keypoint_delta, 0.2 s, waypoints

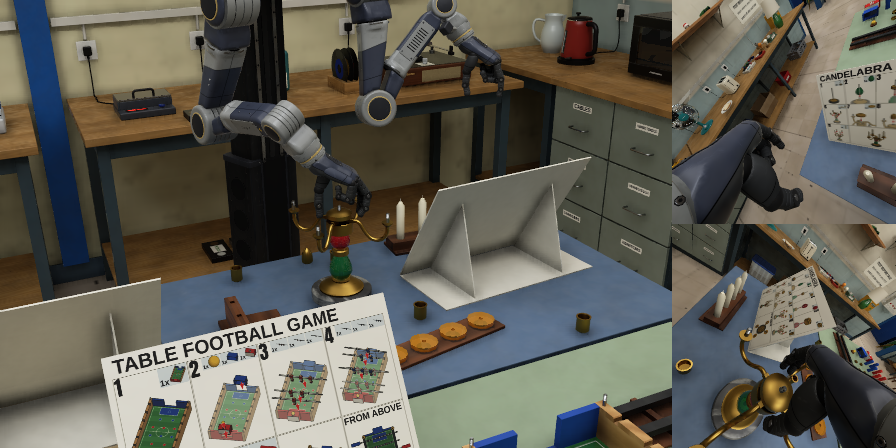R -7 602 1503, 0 100 0, 99 0 12, 72, tips 15 2 124, 24 89 126, 7 89 126, -10 41 59, -22 40 54. L 363 444 1899, 0 100 0, -96 0 29, 43, tips 15 -7 124, 15 -87 126, 6 -44 74, -10 -40 66, -21 -39 60. Base. Camera 811, -1 39 92, 100 3 0

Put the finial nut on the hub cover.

R500500500495500500504500501t500499500i500503500m500503500r500499505l500499504 L500500501495500500504500498t500500500i500500500m500500500r500500500l500500500 B501500500
